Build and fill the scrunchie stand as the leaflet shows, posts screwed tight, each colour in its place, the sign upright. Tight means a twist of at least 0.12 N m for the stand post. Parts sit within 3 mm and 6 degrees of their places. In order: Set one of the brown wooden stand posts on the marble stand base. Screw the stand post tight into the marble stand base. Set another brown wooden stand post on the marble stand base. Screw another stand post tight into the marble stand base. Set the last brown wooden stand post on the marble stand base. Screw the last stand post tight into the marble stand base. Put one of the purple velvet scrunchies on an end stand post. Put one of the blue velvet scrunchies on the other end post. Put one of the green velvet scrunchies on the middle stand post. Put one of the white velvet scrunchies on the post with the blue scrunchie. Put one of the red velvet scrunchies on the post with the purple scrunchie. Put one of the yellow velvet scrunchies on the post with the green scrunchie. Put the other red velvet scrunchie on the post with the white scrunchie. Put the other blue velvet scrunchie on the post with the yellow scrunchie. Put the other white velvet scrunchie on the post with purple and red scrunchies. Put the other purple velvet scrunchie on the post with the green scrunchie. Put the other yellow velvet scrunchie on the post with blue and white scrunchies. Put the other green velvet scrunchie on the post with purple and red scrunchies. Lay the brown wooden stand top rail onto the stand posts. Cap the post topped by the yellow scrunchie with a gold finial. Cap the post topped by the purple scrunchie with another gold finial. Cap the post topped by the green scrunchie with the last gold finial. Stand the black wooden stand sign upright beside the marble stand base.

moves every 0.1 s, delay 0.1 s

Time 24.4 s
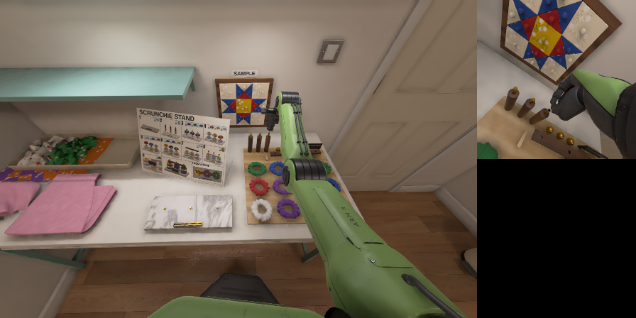C548 R537618405499600500497500600000t516539622i523556624m505549624r490540566e542584309 E505548

R500480500t502517493i499492497m500491495r500500497e500480500
R499481500t502520492i498490496m499490495e500480500
R499479500t498497503i501500502m500503502r500500502e500480500
R500480500t498496503e500480500
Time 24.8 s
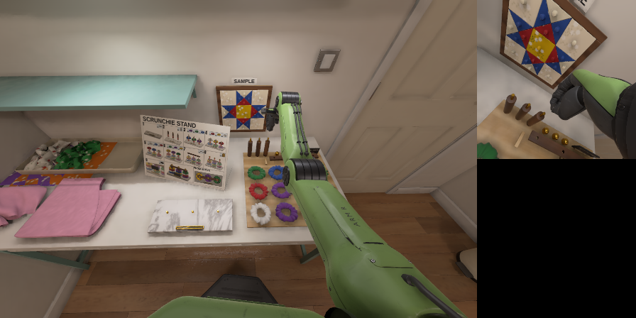C548 R537618405499600500497500600000t517543622i523553624m507547623r490540563e542584309 E505548

R500480500t498498503i501500502e500480500
R500481500t498502501i500497500e500480500
R500481500t500507498i499496499m499497499e500480500
R500480500t501517493i498491497m499492496r500500497e500480500
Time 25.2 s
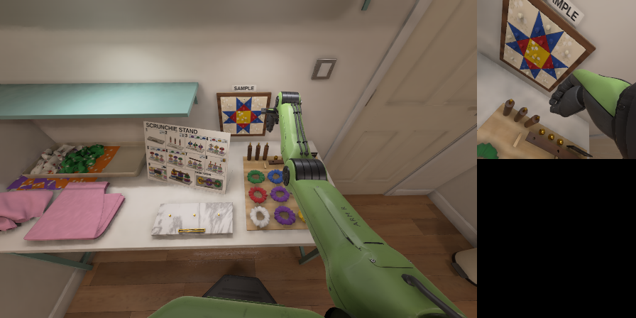C548 R537618405499600500497500600000t516541625i524552625m506550625r490540566e542584309 E505548

R500480499t502525488i497488494m499488493e500481500
R500479499t502523489r500500497e500480500
R500479500r500500497e500479500
R500480500i496489495m502495497r500500497e500479500
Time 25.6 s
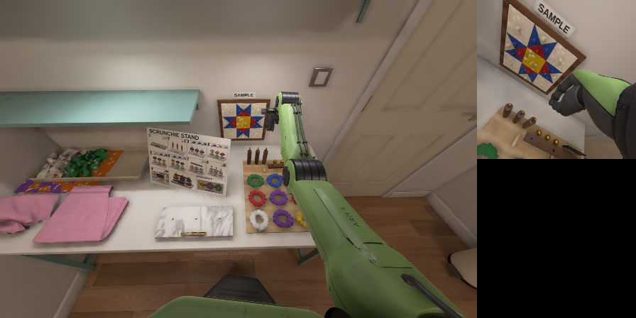C548 R537618405499600500497500600000t515549622i525551625m503544622r490540562e542585309 E505548

R500479500e500478500
R500478500t503516492r500501497e500477500
R500476500e500477500
R499477500r500501497e500478500
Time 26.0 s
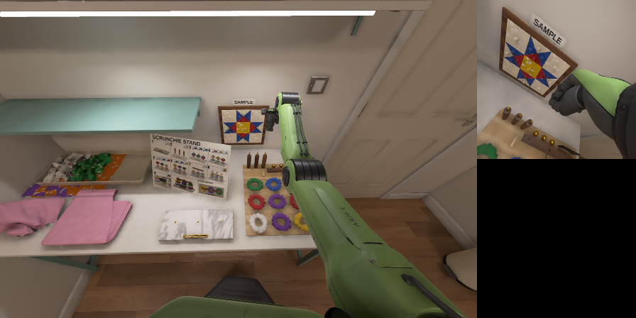C548 R537619405499600500497500600000t517549622i525552625m506545622r490541559e542585309 E505548

R499478500r500501498e500479500
R500480500e500479500
R500479500r500501499e500478500
R500478500r500501499e500478500
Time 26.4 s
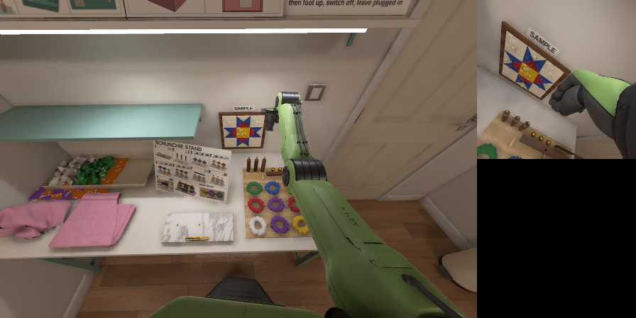C548 R537619405499600500497500600000t517549622i525552625m506545622r490542557e542585309 E505548

R500479500e500479500
R500479500e500480500
R500481500e500480500
R500482500e500480500
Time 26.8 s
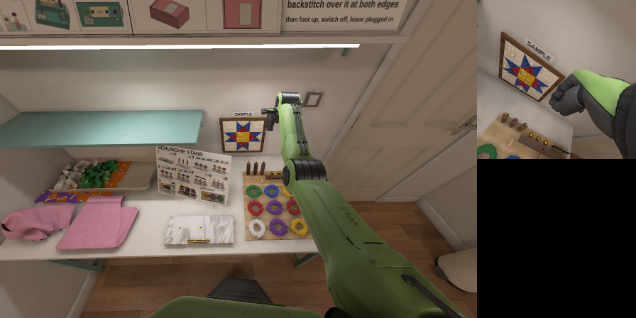C548 R537619405499600500497500600000t517549622i525552625m506545622r490543556e542584309 E505548

R500485500e500481499
R500489500e500486499
R500494500
hold
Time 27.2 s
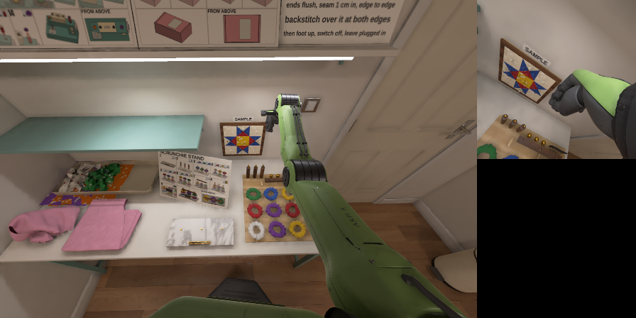C548 R537620405499600500497500600000t517549622i525552625m506545622r490543556e542585309 E505548

R500498500
hold
hold
hold
